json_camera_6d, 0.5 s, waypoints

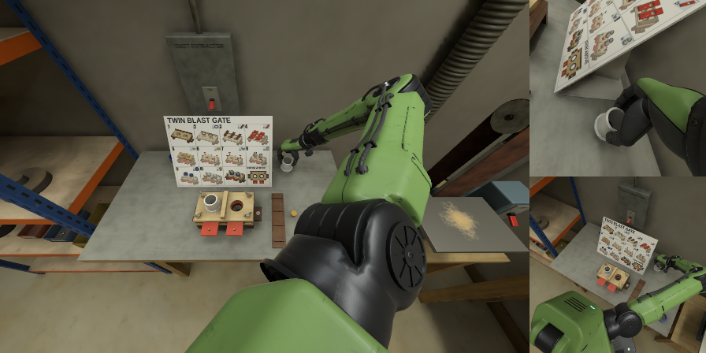R 104 -70 830, 0 62 78, -85 -41 32, 39, tips 15 17 124, 24 72 125, 6 71 125, -10 41 57. Base. Head -49 52. Camera 662, 0 -62 -78
{"arm": {"position": [0.104, -0.070, 0.830], "rotation": [-0.524, 0.666, -0.531, -0.852, -0.411, 0.324], "gripper": 0.039, "thumb": [0.015, 0.017, 0.124], "index": [0.024, 0.072, 0.125], "middle": [0.006, 0.071, 0.125], "ring": [-0.010, 0.041, 0.057]}, "base": [0.000, 0.000, 0.000], "head": [-0.849, 0.901]}

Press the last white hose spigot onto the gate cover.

{"arm": {"position": [0.104, -0.104, 0.786], "rotation": [-0.521, 0.660, -0.542, -0.854, -0.408, 0.324], "gripper": 0.025, "thumb": [0.016, 0.035, 0.121], "index": [0.023, 0.063, 0.123], "middle": [0.006, 0.061, 0.122], "ring": [-0.010, 0.042, 0.056]}, "base": [0.000, 0.000, -0.001], "head": [-0.849, 0.900]}
